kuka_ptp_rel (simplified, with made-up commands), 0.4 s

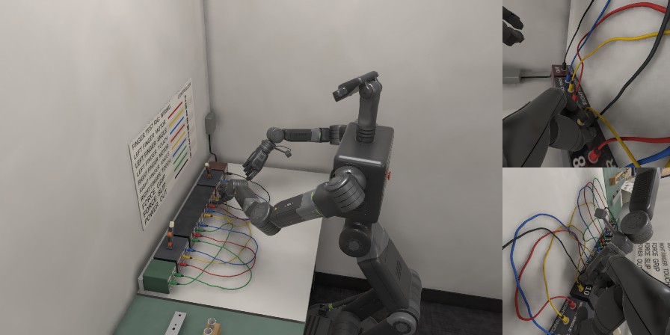R joints 36 52 -40 99 81 -54 -86, 511 -235 133, 62 -1 -78, -11 99 -10, 28, tips 16 17 107, 16 77 108, 6 43 74, -10 40 66, -21 39 59. L joints 53 -2 -69 53 34 -33 -39, 605 -113 43, 65 11 -75, -12 99 4, 0, tips 16 -39 124, 17 -55 125, 6 -44 65, -10 -41 57, -21 -40 52. Torso joints 364. Base. Camera -141 1465 1296, 30 -80 -53, -94 -34 -1

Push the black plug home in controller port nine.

R: GRIP(27.5)
L: PTP_REL {A1 1.94, A2 0.39, A3 -3.73, A4 -0.66, A5 1.91, A6 1.36, A7 2.31}
L: SET_middle({middle_x 0.1, middle_y -1.3, middle_z -1.9})
L: SET_ring({ring_x -0.9, ring_y -0.9, ring_z -1.8})
L: SET_little({little_x -0.3, little_y -0.9, little_z -0.8})
